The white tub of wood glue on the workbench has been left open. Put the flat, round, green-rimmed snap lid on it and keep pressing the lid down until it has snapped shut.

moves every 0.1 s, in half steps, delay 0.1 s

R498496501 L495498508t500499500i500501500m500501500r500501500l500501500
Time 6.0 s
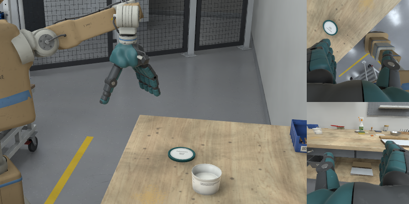C523 R385700449599507492492497400156t500404681i543593684m514593684r486593684l457593684e280683527 L480643609500600500420500441156t500597680i543407683m514407683r486407683l457407683e473592690

L511506503499502494500t500494500i500506500m500506500r500506500l500506500
L535520495496506486500t500488500i500512500m500512500r500512500l500512500
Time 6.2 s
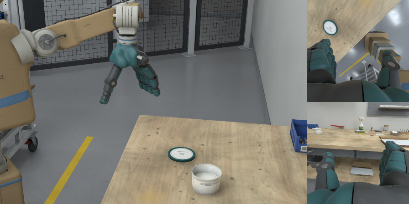C523 R385700449599507492492497400156t500404681i543593684m514593684r486593684l457593684e280683527 L481644608502600500419502441156t500595681i543409684m514409684r486409684l457409684e474594690

L554534488495508480500t500489500i500512500m500512500r500512500l500512500
L569544482494510475500t500490500i500511500m500511500r500511500l500511500
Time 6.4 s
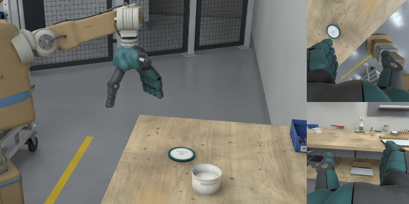C523 R385700449599507492492497400156t500404681i543593684m514593684r486593684l457593684e280683527 L487648606509600498418506444143t500587681i543418684m514418684r486418684l457418684e476600689

L575548480495512473500t500490499i500511500m500511500r500511500l500511500
L575550480494512471500t500490500i500504500m500504500r500504500l500504500
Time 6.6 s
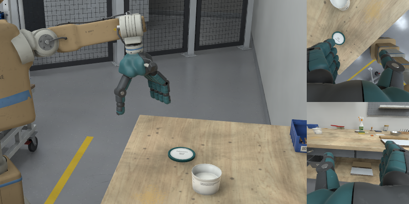C523 R386700449599507492492497400156t500404681i543593684m514593684r486593684l457593684e280683527 L494652604515599496416511446135t500583681i543422684m514422684r486422684l457422684e477605688

L571554490495514473500t500492500i500504500m500504500r500504500l500504500
L569560502498516473500t500497500i500504500m500504500r500504500l500504500
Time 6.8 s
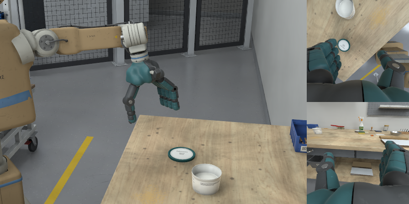C523 R386700449599507492492497400156t500404681i543593684m514593684r486593684l457593684e280683527 L503658602524597493415518450126t500577681i543426684m514426684r486426684l457426684e478614687

L565564519501516478500t500497500
L561566531504516484500i500501500m500501500r500501500l500501500
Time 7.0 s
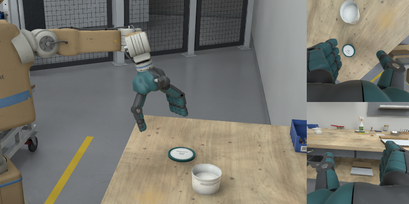C523 R385700449599507492492497400156t500404681i543593684m514593684r486593684l457593684e280683527 L511665602532594491414525456121t500576681i543428684m514428684r486428684l457428684e477619688

L554566542506516491500t500489501i500503500m500503500r500503500l500503500
L549566554510518501500t500501500i500500499m500500499r500500499l500500499
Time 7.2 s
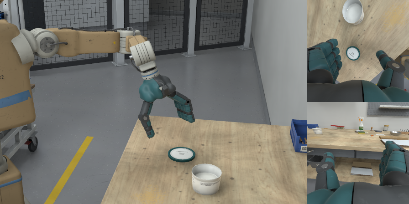C523 R385700449599507492492497400156t500404681i543593684m514593684r486593684l457593684e280683527 L519675606535593491412530463118t500573681i543429684m514429684r486429684l457429684e474622693

L545562562512516512500t500494500i500503500m500503500r500503500l500503500
L539564565512514521500t500503499i500499500m500499500r500499500l500499500
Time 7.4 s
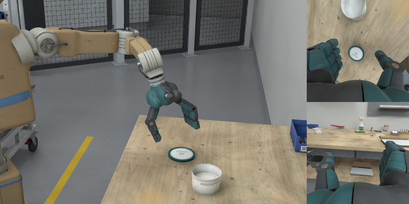C523 R385700449599507492492497400156t500404681i543593684m514593684r486593684l457593684e280683527 L524682613531595493408527471115t500571681i543430683m514430683r486430683l457430683e473623694

L530564561510514524500
L521566558507512524500t500503499i500499500m500499500r500499500l500499500
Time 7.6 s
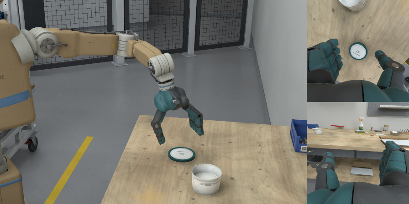C523 R386700449599507492492497400156t500404681i543593684m514593684r486593684l457593684e280683527 L528689619521598495405519477116t500572681i543430684m514430684r486430684l457430684e472627694

L510558548507508519500
L502546538507504515500
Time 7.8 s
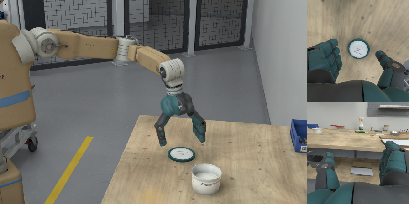C523 R386700449599507492492497400156t500404681i543593684m514593684r486593684l457593684e280683527 L530695623514599497403513480117t500573681i543430684m514430684r486430684l457430684e472630694

R496498500 L498532527503502510500
L497520518501502506500
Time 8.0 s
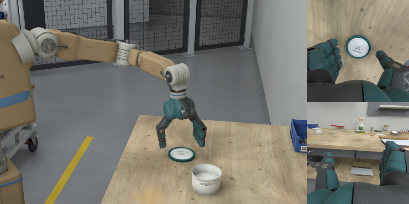C523 R386700449599507492492497400156t500404681i543593684m514593684r486593684l457593684e280683527 L530701627508600498402507482117t500573680i543430684m514430684r486430684l457430684e471635693

L496510512
hold
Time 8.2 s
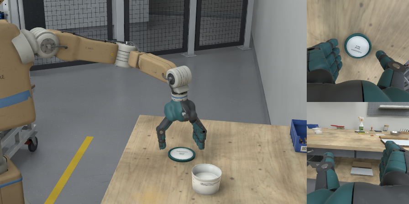C523 R385700449599507492492497400156t500404681i543593684m514593684r486593684l457593684e280683527 L530702629507600498402506482117t500573680i543430684m514430684r486430684l457430684e471636693

L497496502502500499500
hold
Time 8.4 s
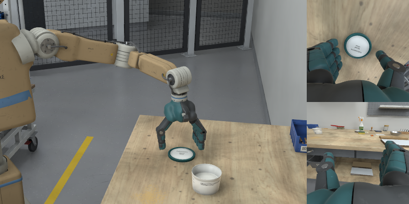C523 R385700449599507492492497400156t500404681i543593684m514593684r486593684l457593684e280683527 L530703629507600499402506482117t500573680i543430684m514430684r486430684l457430684e471636693

hold
L502502496501500502500t500494500i500506500m500506500r500506500l500506500
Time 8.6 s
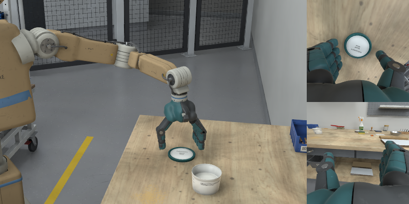C523 R386700449599507492492497400156t500404681i543593684m514593684r486593684l457593684e280683527 L530703629507600499402506483117t500573680i543430684m514430684r486430684l457430684e471636692

L509514492501500506500t500488500i500512500m500512500r500512500l500512500
L508524490502500508500t500488500i500512500m500512500r500512500l500512500
